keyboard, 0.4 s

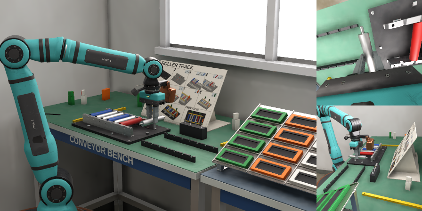R -28 599 2050, 1 100 -1, -71 1 70, 24. Base. Camera 1508, 0 25 97, 100 1 0

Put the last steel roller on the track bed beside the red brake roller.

> a51 f10 w59 x24
